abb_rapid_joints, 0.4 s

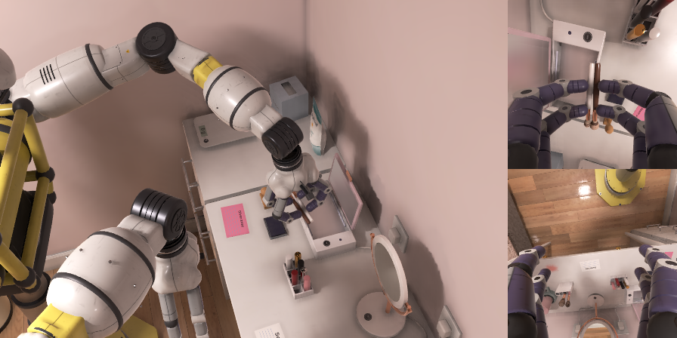R joints 141 43 -121 115 -55 83 146, 549 -290 1087, 0 0 -100, -7 100 0, 202, tips 29 -117 235, 29 116 235, -29 116 235, -29 -116 235. L joints 105 12 -112 68 103 -75 75, 875 101 870, 14 4 -99, -92 -37 -14, 17, tips 29 23 209, 29 -20 209, -29 -22 210, -29 21 210. Torso joints 552. Camera 736 -968 2301, 0 66 -75, 99 -9 -7
T_ROB_R: MoveAbsJ [140.7,43.0,-121.1,114.9,-55.3,82.7,145.8], vmax, fine, tool0;
T_ROB_R: g_MoveTo 201.7;
T_ROB_R: Set_thumb [29.5,-116.7,234.6];
T_ROB_R: Set_index [29.5,116.4,234.7];
T_ROB_R: Set_middle [-29.5,116.4,234.7];
T_ROB_R: Set_ring [-29.5,-116.4,234.7];
T_ROB_L: MoveAbsJ [105.0,12.0,-112.4,68.4,103.2,-75.2,74.8], vmax, fine, tool0;
T_ROB_L: g_MoveTo 17.5;
T_ROB_L: Set_thumb [29.5,23.2,209.5];
T_ROB_L: Set_index [29.5,-19.9,209.4];
T_ROB_L: Set_middle [-29.5,-21.6,209.8];
T_ROB_L: Set_ring [-29.5,21.0,210.0];
Set_torso [551.8];

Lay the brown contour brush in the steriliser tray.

T_ROB_R: MoveAbsJ [140.8,43.0,-121.1,114.9,-55.3,82.8,145.8], vmax, fine, tool0;
T_ROB_R: Set_thumb [29.5,-116.6,234.7];
T_ROB_R: Set_index [29.5,116.3,234.7];
T_ROB_R: Set_middle [-29.5,116.3,234.7];
T_ROB_R: Set_ring [-29.5,-116.3,234.7];
T_ROB_L: MoveAbsJ [101.6,10.5,-112.2,61.0,100.9,-73.3,59.3], vmax, fine, tool0;
T_ROB_L: g_MoveTo 2.6;
T_ROB_L: Set_thumb [29.5,21.4,208.6];
T_ROB_L: Set_index [29.5,-15.9,208.4];
T_ROB_L: Set_middle [-29.5,-15.7,206.9];
T_ROB_L: Set_ring [-29.5,14.9,207.5];
